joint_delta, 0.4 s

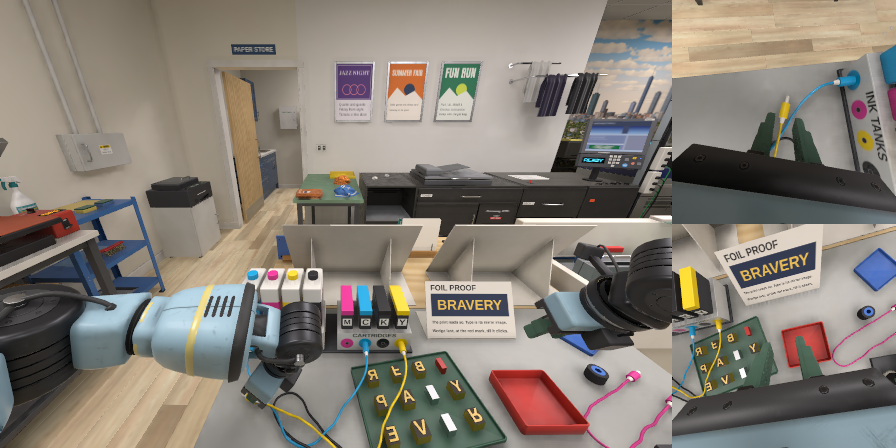R joints 123 75 -94 121 76 -75 48, 491 -366 204, 50 0 -86, 0 -100 0, 32. L joints 111 21 -105 99 -107 100 -31, 488 153 59, 17 46 -87, 94 -35 0, 25. Torso joints 462. Base. Head 0 22. Camera 171 0 537, 93 0 -38, 0 -100 0

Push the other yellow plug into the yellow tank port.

L497535500509493477471500 E500499
